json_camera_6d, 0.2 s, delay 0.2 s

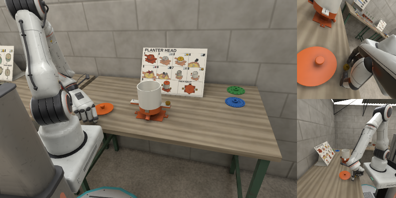R -324 122 1060, 7 85 52, 67 34 -65, 22, tips 24 36 154, 24 97 156, 9 62 105, -14 57 94, -30 55 84. Base. Camera 627, -7 -85 -52
{"arm": {"position": [-0.324, 0.122, 1.060], "rotation": [0.737, -0.393, 0.550, 0.673, 0.345, -0.654], "gripper": 0.022, "thumb": [0.024, 0.036, 0.154], "index": [0.024, 0.097, 0.156], "middle": [0.009, 0.062, 0.105], "ring": [-0.014, 0.057, 0.094], "little": [-0.030, 0.055, 0.084]}, "base": [0.000, 0.000, 0.000]}

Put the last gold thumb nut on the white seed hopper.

{"arm": {"position": [-0.323, 0.122, 1.061], "rotation": [0.737, -0.393, 0.550, 0.673, 0.346, -0.654], "gripper": 0.014, "thumb": [0.025, 0.041, 0.154], "index": [0.025, 0.091, 0.156], "middle": [0.009, 0.062, 0.105], "ring": [-0.014, 0.057, 0.094], "little": [-0.030, 0.055, 0.084]}, "base": [0.000, 0.000, 0.000]}
